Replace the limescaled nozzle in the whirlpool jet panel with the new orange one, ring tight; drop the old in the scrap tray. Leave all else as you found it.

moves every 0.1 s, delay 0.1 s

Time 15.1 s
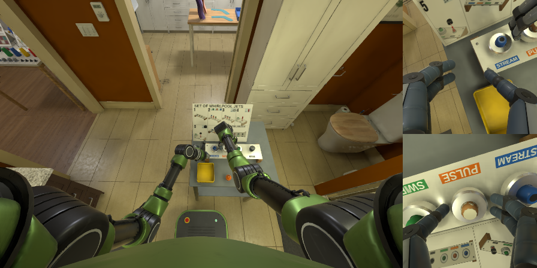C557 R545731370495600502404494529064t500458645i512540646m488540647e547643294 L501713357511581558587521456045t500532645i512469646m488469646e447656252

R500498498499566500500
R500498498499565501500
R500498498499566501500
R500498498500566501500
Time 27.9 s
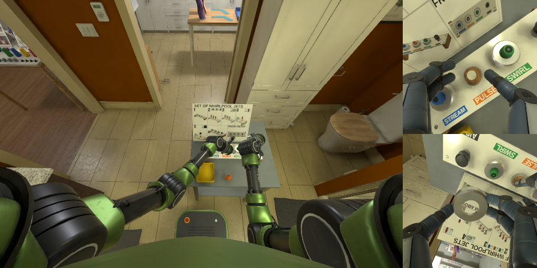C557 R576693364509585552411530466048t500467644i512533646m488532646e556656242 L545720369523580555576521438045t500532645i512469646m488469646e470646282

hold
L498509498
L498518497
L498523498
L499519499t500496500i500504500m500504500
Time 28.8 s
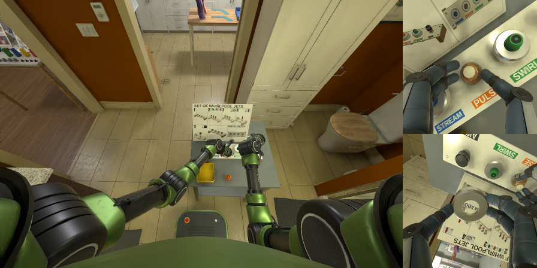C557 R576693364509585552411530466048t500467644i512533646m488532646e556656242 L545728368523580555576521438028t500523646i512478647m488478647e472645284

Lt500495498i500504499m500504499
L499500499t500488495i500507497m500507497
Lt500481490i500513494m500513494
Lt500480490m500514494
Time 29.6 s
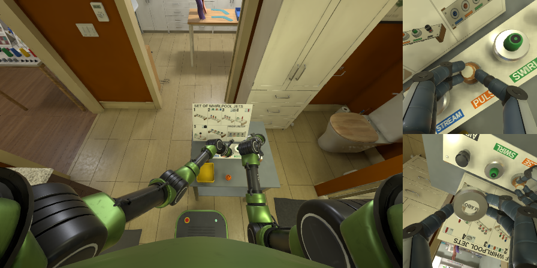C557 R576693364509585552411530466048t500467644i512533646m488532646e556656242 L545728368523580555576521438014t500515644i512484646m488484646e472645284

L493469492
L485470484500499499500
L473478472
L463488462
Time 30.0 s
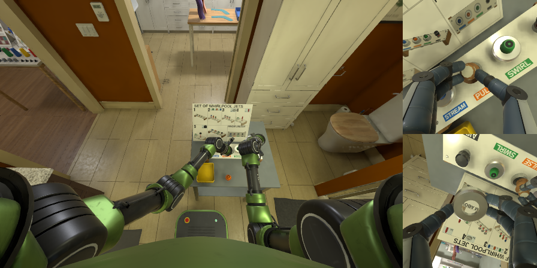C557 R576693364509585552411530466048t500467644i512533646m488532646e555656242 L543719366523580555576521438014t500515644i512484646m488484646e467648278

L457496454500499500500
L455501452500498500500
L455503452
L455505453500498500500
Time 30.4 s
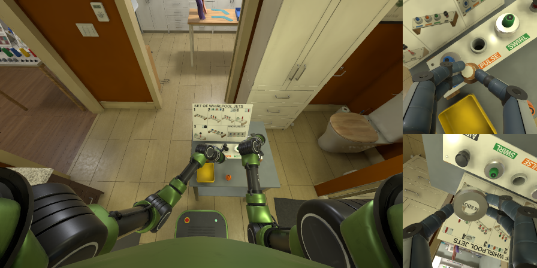C557 R576693364509585552411530466048t500467644i512533646m488532646e556656243 L529716352522580555577521439014t500515644i512484646m488484646e455655261

L456509454
L459514456
L467521464
L477524474500499501500
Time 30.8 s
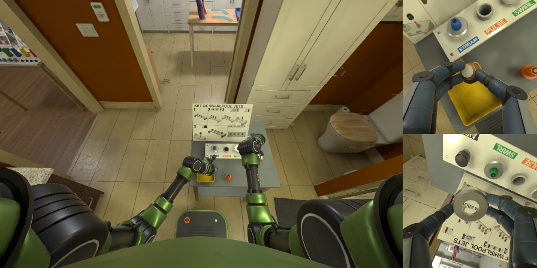C557 R576693364509585552411530466048t500467644i512533646m488532646e556656243 L514720336522580556578520440014t500515644i512484646m488484646e442656243

L487518487
L495509494
hold
hold
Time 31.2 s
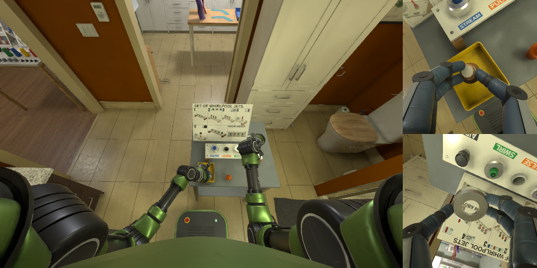C557 R576693364509585552411530466048t500467644i512533646m488532646e556656243 L508726330521580556578521441014t500515644i512484646m488484646e439656238

hold
hold
hold
L500511499
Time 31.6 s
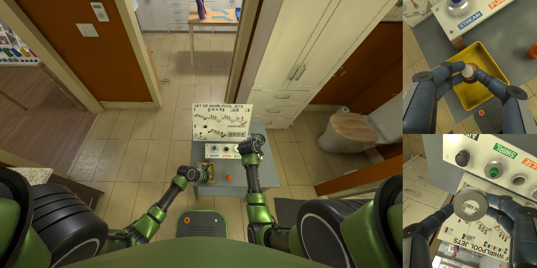C557 R576693364509585552411530466048t500467644i512533646m488532646e556656243 L508726329520580556578521441014t500515644i512484646m488484646e439656237

L500522500501500499500
L500528500
L500525500t500488496i500512496m500512496
L500516499t500496499i500504499m500504499
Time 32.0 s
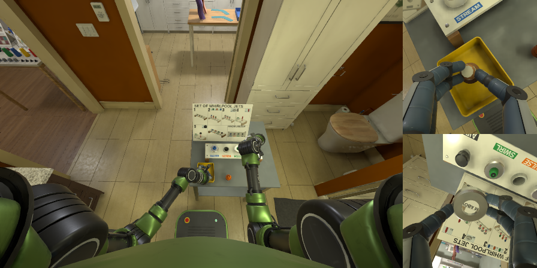C557 R576693364509585552411530466048t500467644i512533646m488532646e556656243 L508735330521580556578521441014t500515644i512485646m488484646e440656239

Lt500501500i500499500m500499500
Lt500501500i500498500m500498500
Lt500502500i500496500m500496500
Lt500503500i500496500m500496500
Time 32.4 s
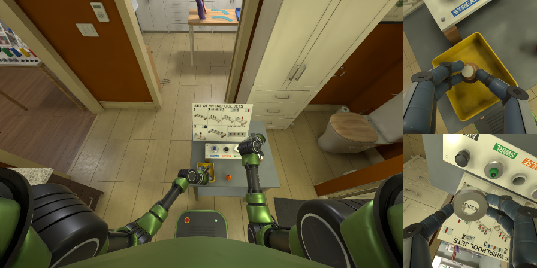C557 R576693364509585552411530466048t500467644i512533646m488532646e556656243 L508736330521580557578521441019t500518645i512482646m488482646e441656240

L500500499t500513500i500488500m500488500
hold
Lt500510500i500491500m500491500
Lt500505501
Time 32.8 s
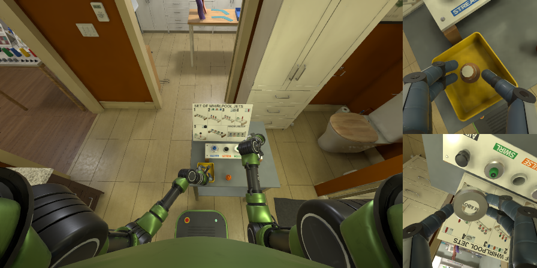C557 R576693364509585552411530466048t500467644i512533646m488532646e556656243 L508737330521580556578521441039t500529645i512472646m488472646e441656240

L499497499
L499487499
L503476498500501500500
L518472495500504500500
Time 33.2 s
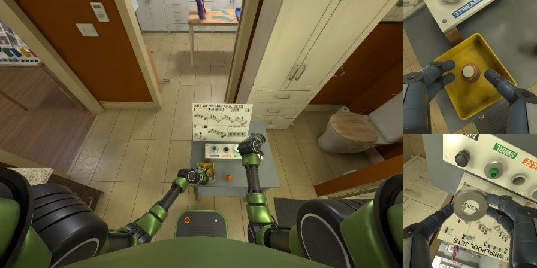C557 R576693364509585552411530466048t500467644i512533646m488532646e556656243 L508734330521580556578521441046t500532646i512469646m488469646e440656240

L536476491500508500500
L551487488500511500500
L558496486500513500500
Rt500530490m500474492 L560502485500514500500
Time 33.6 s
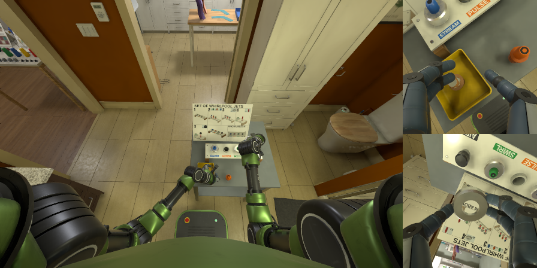C557 R576693364509585552411530466048t500467644i512533646m488532646e556656243 L521727327526580554572521434046t500532646i512469646m488469646e441656242

L559503486500514500500
L551503487500512500500
L541502490500510499500
L524501493
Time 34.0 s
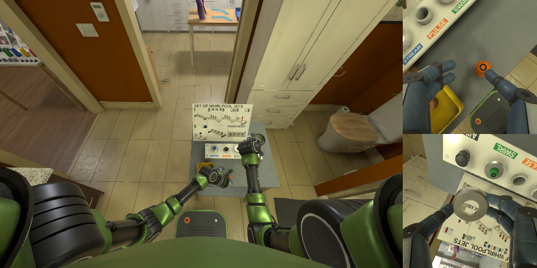C557 R576693364509585552411530466048t500467644i512533646m488532646e556656243 L541728322534580550561522424046t500532646i512469646m488469646e448656251

L511500496
hold
hold
hold
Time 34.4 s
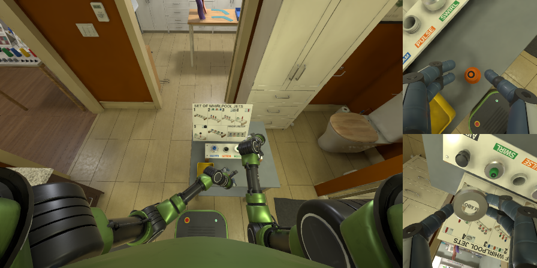C557 R576693364509585552411530466048t500467644i512533646m488532646e556656243 L546729321536580548558521422046t500532646i512469646m488469646e452656254

L498510500499500500500
L498520501499500501500
L498526501
L499524499t500495500i500503501m500503501
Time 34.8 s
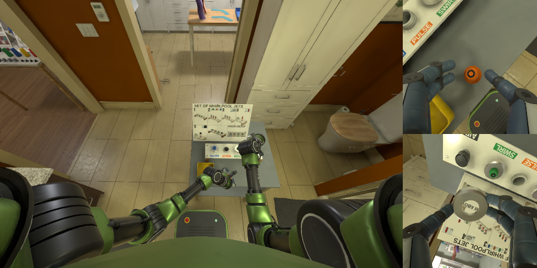C557 R576693364509585552411530466048t500467644i512533646m488532646e556656243 L545734321536580548558521421046t500532646i512469646m488469646e454656255

L499515499t500488500i500511501m500511501
L499507499500501500500t500488500i500511500m500512500
L499501499t500487500i500513500m500513500
Lt500494500i500506500m500506500
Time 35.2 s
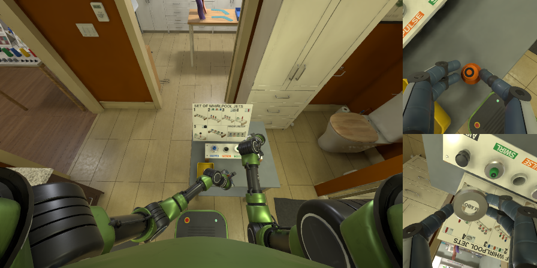C557 R576693364509585552411530466048t500467644i512533646m488532646e556656243 L545738321536580547558521421026t500521646i512478647m488479647e455656256

Lt500494498i500505499m500505499
Lt500487494i500510496m500510496
Lt500480490i500516493m500516493
Lm500516493
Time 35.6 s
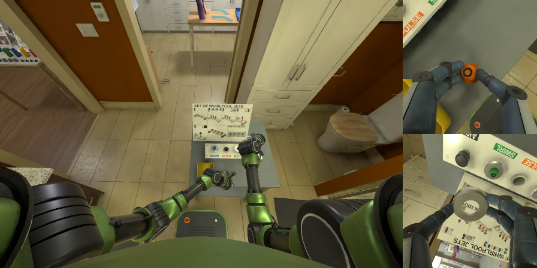C557 R576693364509585552411530466048t500467644i512533646m488532646e556656243 L545738321536580547557521421016t500516645i512483646m488483646e455656257

Lt500482492i500516494m500517494
L500497499
L499487499
L499475499500499500500m500517493
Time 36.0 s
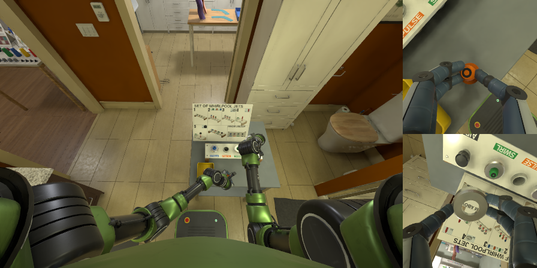C557 R576693364509585552411530466048t500467644i512533646m488532646e556656243 L545737321536580547557521421014t500515644i512484646m488483647e455656256

L499461503
L500452510500498500500
L500453524500496500500
L499461536500494500500
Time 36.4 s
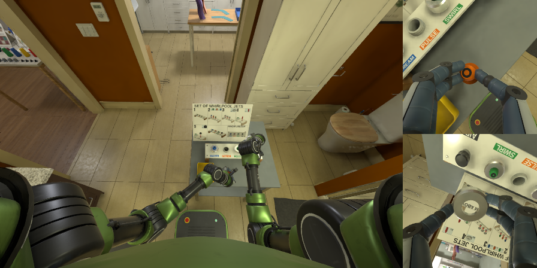C557 R576693364509585552411530466048t500467644i512533646m488532646e556656243 L545722325535581548559520422014t500515644i512484646m488483646e453656255

L499474548500492500500
L500485554500491500500
L500494557501491500500
L500498558501491500500
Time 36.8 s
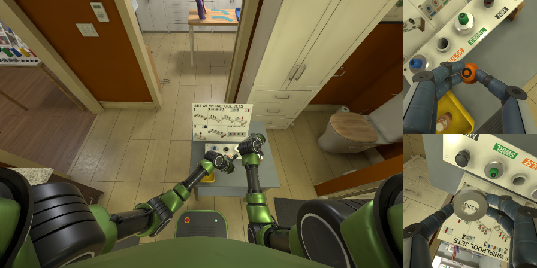C557 R576693364509585552411530466048t500467644i512533646m488532646e556656243 L545716341531581550566520428014t500515644i512484646m488483646e457655261

L499500558501491500500
L499502555500491500500
L499506547500493500500
L499508536500495500500
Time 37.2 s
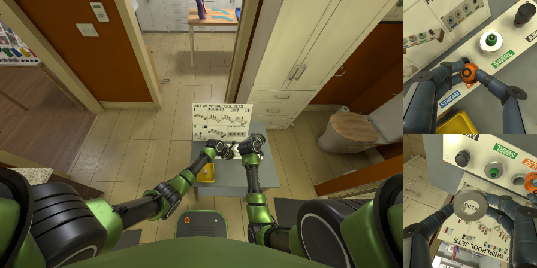C557 R576693364509585552411530466048t500467644i512533646m488532646e556656243 L545717363525581554574520436014t500515644i512484646m488483646e467649277

L498506521
hold
Lt500484493
hold
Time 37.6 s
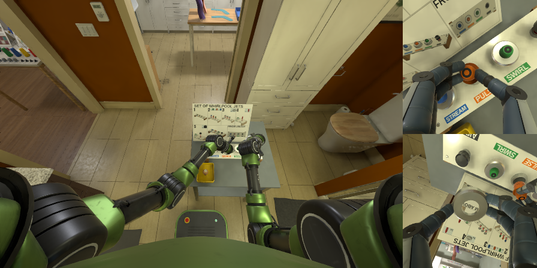C557 R576693364509585552411530466048t500467644i512533646m488532646e555656242 L545719368523581554575520437014t500515644i512484646m488483646e469647281

hold
L501504498501499503500
L503510498501499505500
L503515498
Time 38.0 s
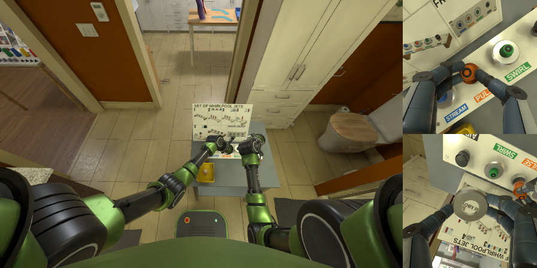C557 R576693364509585552411530466048t500467644i512533646m488532646e556656243 L545720368521581555575523438014t500515644i512484646m488484646e471646282

L501518498500500502500
L499520498
L499518499
L499511499
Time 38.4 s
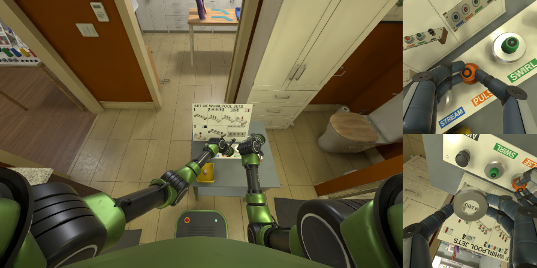C557 R576693364509585552411530466048t500467644i512533646m488532646e555656242 L546726368519581555575524438014t500515644i512484646m488484646e473645284

hold
L499500499
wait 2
Lt500492497i500508497m500509496
L499499499500501500500t500499500i500501500m500501500
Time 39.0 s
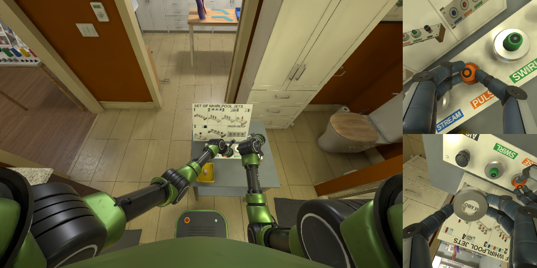C557 R576693364509585552411530466048t500467644i512533646m488532646e556656242 L545728368519581555575524438014t500515644i512484646m488484646e474644285

Lt500501500i500498500m500498500
L499496499500500500500t500502500i500497500m500497500
L497485498t500503500i500497500m500497500
L493472497500499499500t500500499i500501500m500501500
